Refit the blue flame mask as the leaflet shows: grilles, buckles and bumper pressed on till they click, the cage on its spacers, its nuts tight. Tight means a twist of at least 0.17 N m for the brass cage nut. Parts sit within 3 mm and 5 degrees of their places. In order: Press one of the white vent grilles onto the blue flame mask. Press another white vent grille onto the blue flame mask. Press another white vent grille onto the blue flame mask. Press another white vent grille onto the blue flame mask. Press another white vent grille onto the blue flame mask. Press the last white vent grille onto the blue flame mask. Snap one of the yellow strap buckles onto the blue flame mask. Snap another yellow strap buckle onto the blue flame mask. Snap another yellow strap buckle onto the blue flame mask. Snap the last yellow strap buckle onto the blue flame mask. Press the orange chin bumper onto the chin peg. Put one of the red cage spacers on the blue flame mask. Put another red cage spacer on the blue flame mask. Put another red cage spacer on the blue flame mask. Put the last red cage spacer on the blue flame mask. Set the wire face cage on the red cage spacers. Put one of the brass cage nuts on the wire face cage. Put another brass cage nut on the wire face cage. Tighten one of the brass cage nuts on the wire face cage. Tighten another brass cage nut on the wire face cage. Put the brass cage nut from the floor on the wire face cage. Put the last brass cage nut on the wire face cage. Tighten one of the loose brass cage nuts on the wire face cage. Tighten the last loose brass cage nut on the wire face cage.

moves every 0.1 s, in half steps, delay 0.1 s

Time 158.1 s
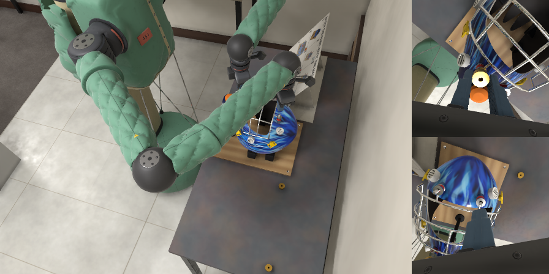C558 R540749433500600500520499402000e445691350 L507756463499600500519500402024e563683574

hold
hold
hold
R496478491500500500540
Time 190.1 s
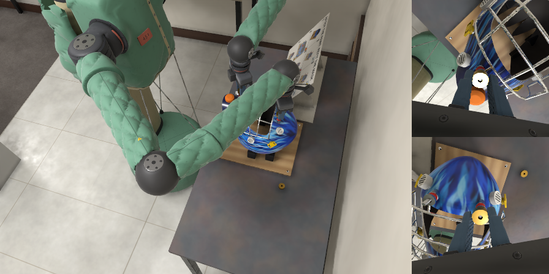C558 R541758433500600500514500401022e445695351 L507758463499600500532501405022e563684574

R498498505502604499500 L498498505500602500500
R498498505502606499500e508504505 L498498505500606500500
R498498505500606500500 L498498505500606500500
R498498505500604500500 L498498505500602500500e503516501
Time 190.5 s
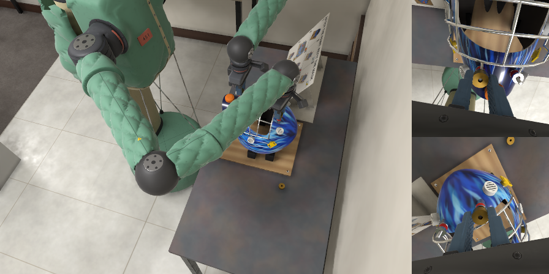C558 R540758433500600500434500425022e445694351 L507758463500600501449501414022e563686574

R498498505500604500500 L498498505500604500500
R498498505500604500500e507502502 L498498505500604500500e501508502
R498498505500606500500 L500498504500604500500
R498498505500604500500 L500498504500604500500
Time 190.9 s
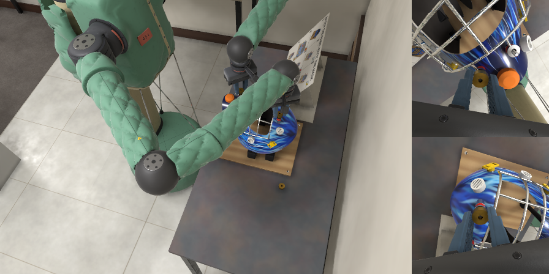C558 R540758433500600500401500483022e446694351 L507758463500600500406500465022e564687574

R498498505502604499500e508504505 L500498504500604500500
R498498505502606499500 L500498506500604500500
R498498505500604500500 L500498506500604500500e500510500
R498496505500604500500e505504502 L500498506500604500500
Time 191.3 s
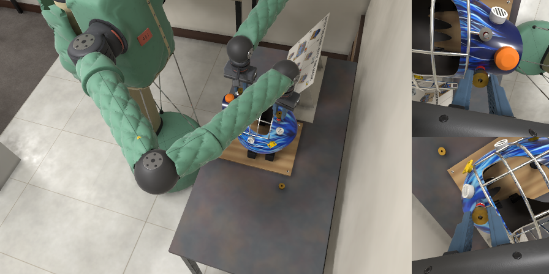C558 R540758433500600500418500557022e445693351 L507758463500600500409500541022e564689574

R498496505500604500500 L500498504502604499500
R498498505500606500500e505502502 L500498504502606499500
R498498505500604500500 L500498504500602500500
R498498505502604499500e506506504 L500498504500602500500e502512499
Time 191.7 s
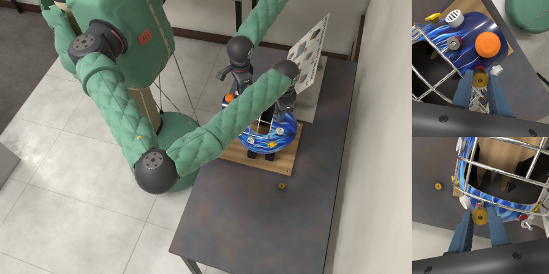C558 R541758433500600500491500600022e446692351 L507758463500600500474500596022e564690574

R498498505502604499500 L500498504500602500500
R498498505500604500500e505500502 L500498504500604500500
R498498505500604500500 L501498504500604500500e500506500
R498498505502604499500 L501498504500604500500
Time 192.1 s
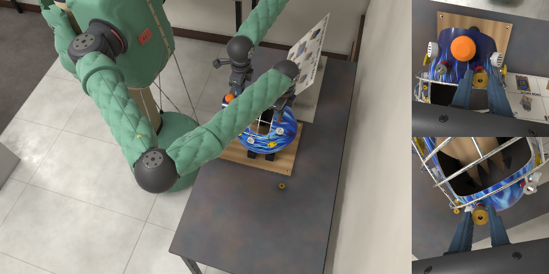C558 R541758433500600500564500577022e446691351 L507758463500600500548500588022e564691574

R498498505502604499500 L501498502499602498500
R498498505500606500500e508504503 L501498502499606498500
R498498505500604500500 L499498503500604500500
R498498505500606500500e505498502 L499498503500604500500
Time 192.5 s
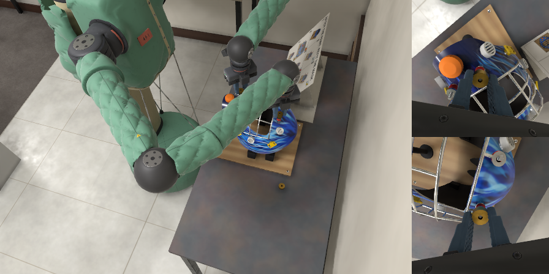C558 R541758433500600500598500520022e446691351 L507758463500600500592500538022e564692574

R498498505502582499500 L499498503500580500500
R498498505500540500500 L499498503500542500500
R498498505500510500500
hold
